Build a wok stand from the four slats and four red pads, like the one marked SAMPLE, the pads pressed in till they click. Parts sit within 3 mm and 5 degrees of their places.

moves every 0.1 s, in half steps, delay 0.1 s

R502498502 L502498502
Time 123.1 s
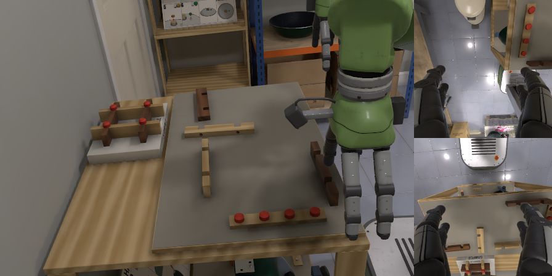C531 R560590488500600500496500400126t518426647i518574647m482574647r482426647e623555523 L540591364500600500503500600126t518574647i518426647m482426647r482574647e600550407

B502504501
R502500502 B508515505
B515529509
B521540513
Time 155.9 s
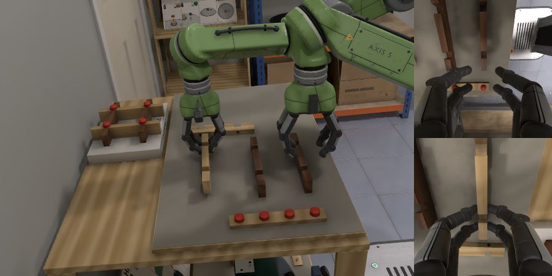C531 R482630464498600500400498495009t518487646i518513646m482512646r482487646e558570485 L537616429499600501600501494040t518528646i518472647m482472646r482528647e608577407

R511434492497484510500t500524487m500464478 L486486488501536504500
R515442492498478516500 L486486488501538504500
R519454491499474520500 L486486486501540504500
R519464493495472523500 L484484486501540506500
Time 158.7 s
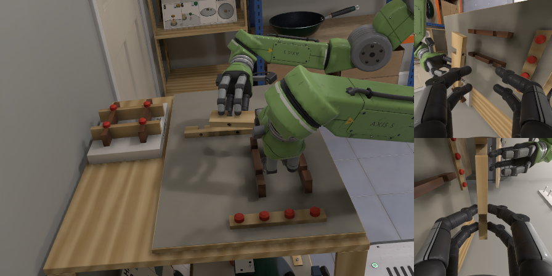C531 R500608454484520403496402480009t518487646i518513646m482512646r482487646e587596505 L519605415493566575508575434040t518528646i518472647m482472646r482528647e595578393

R511496494472474504500 L499508496539504505500
R509496495476476501500 L499506496539504505500
R505498495482482500500 L500506498539504503500
R506500497488488500500 L500506502537504503500
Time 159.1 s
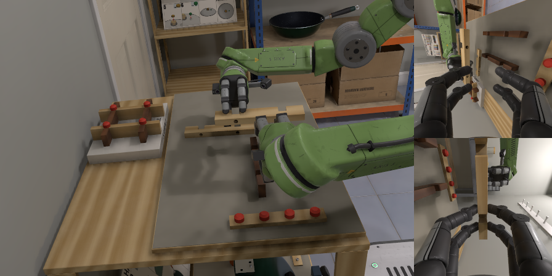C531 R502607452500503400500400497009t518487646i518513646m482512646r482487646e578593506 L518606415494543590504590458040t518528646i518472647m482472646r482528647e593579390

R504498499494492499500 L501506504537504503500
L501506504537504503500
L499506506534502501500
L500506512533502502500
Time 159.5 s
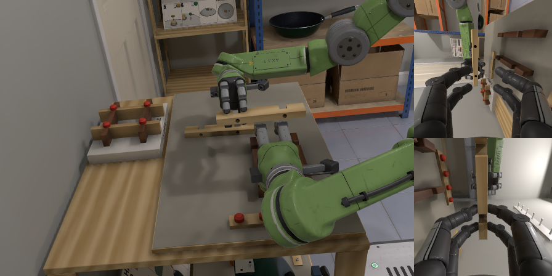C531 R502607452503500400499400500009t518487646i518513646m482512646r482487646e576592507 L518606416496517598501598483040t518528646i518472647m482472646r482528647e589581387

L499504524529502502500
Ri500464477r500535479 L499504538522502501500
L499502553512502500500
L500502563506500499500
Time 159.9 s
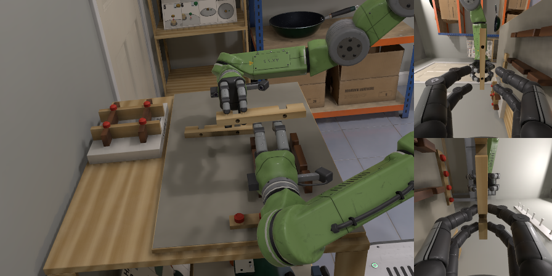C531 R502607452503500400499400500009t518487646i518512646m482512646r482487646e576592507 L517607424498501600501600499040t518528646i518472647m482472646r482528647e587583388

L503498554
L505496538
L502496518
hold
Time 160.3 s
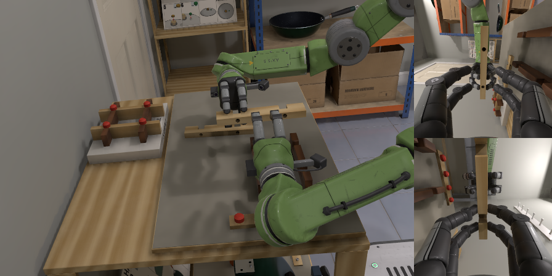C531 R502607452503500400499400500009t518487646i518512646m482512646r482487646e576592507 L517607432498500600501600500040t518528646i518472647m482472646r482528647e589585392

hold
hold
L501500520500502502500
L499502540
L497502555502500500500
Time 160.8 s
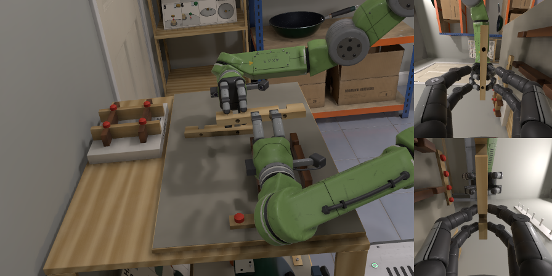C531 R502607452503500400499400500009t518487646i518512646m482512646r482487646e576592507 L517607435498500600500600500040t518528646i518472647m482472646r482528647e589586393

L498500559502500500500t500498500i500503500m500502500r500497500
L500498544t500496500i500505500m500505500r500495500
L502498526i500505500r500495500
Lt500496500i500505500m500504500r500495500
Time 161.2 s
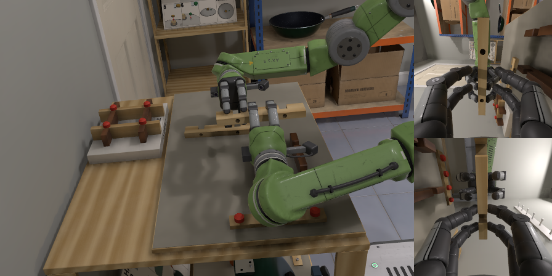C531 R502607452503500400499400500009t518487646i518512646m482512646r482487646e576592507 L516607445499499600500600501034t518526646i518475647m482475646r482525647e590587397

L503500504t500496500i500505500m500504500r500495500
Lt500496500i500505500m500504500r500495500
Lt500496500i500505500m500504500r500495500
Lt500496500i500505500m500504500r500495500
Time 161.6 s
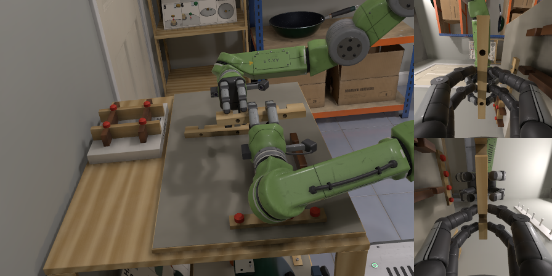C531 R502607452503500400499400500009t518487646i518512646m482512646r482487646e576592507 L516607446499499600500600501024t518521646i518481647m482480646r482519647e590587397

Lt500496500i500505500m500504500r500495500
Lt500496500i500505500m500504500r500494500
Lt500496501i500500499m500504501r500494500
Lt500496500i500499499m500505500r500499499
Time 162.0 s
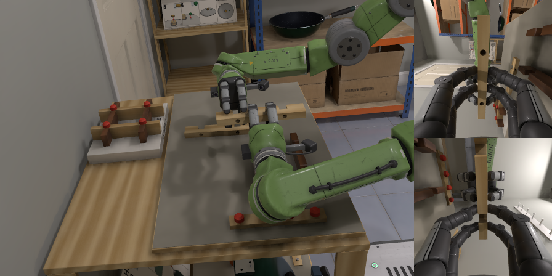C531 R502607452503500400499400500009t518487646i518512646m482512646r482487646e576592507 L516607446499499600500600501015t518516646i518485647m482484647r482514647e590587397

L502498500t500496500m500500499r500500499
Rt500519490i500472484m500472484r500527486 Lt500499500i500501500m500503499r500497499
Rt500507497i500490496m500490496r500510496 Lt500490496i500515495m500517493r500482493
R502500502t500499500i500501500m500501500r500499500 Lt500481490i500529486m500531485r500469484
Rt500499500m500501500 Lt500474485i500537478m500539476r500462476
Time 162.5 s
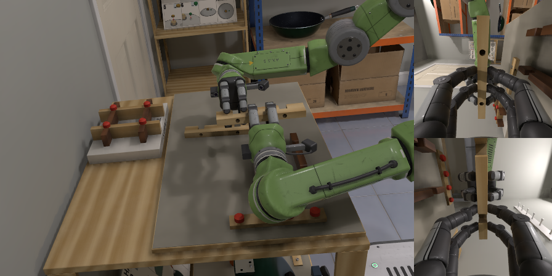C531 R502607452503500400499400500011t518486646i518513646m482513646r482486646e576592507 L516607446499499600500600501012t518512646i518485646m482485647r482512647e590587397

R502498502t500498500i500501500m500501500r500499500 Lt500475486m500538477
Rt500498500i500501500m500501500r500499500 Li500535479
R503498504t500495500i500506500m500506500r500495500
R504498516t500489500i500511500m500512500r500488500
R502498532t500491500i500510500
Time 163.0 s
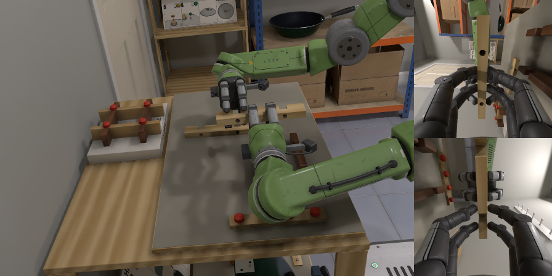C531 R502607453503500400499400500021t518481646i518518647m482518647r482482646e576592507 L516607446499499600500600501010t518511646i518486646m482486646r482512646e590587397

R501500550502500502500r500493500 L504500501494500501500
R500502563508500501500m500502500r500498500 L505502503488500500500
R502506560516502500500t500494500i500507500m500506500r500494500 L507502507478500499500
R501508552524502501500t500489500i500511500m500510500r500490500 L510504511470500500500
